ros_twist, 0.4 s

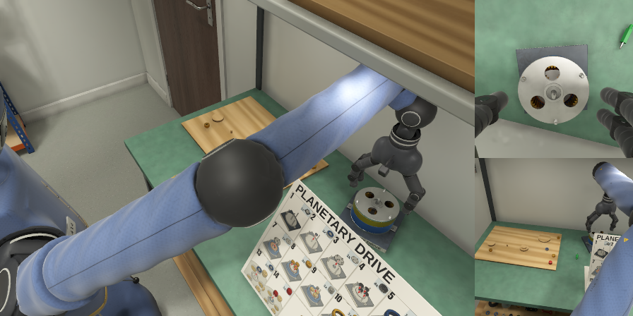R 888 -419 131, 0 0 -100, -27 96 0, 116, tips 0 -70 177, 15 69 178, -15 69 178. Base. Camera 293 -747 844, 34 62 -71, 87 -49 -2

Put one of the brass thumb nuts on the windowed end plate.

twist: {linear: {x: -0.001, y: 0.025, z: 0.054}, angular: {x: -0.01, y: 0.00, z: 0.12}}
gripper: {position: 0.084}
thumb: {thumb_x: 0.000, thumb_y: 0.024, thumb_z: 0.000}
index: {index_x: 0.000, index_y: -0.043, index_z: 0.000}
middle: {middle_x: 0.000, middle_y: -0.043, middle_z: 0.000}
cmd_vel: {linear: {x: 0.000, y: 0.000}, angular: {z: 0.000}}
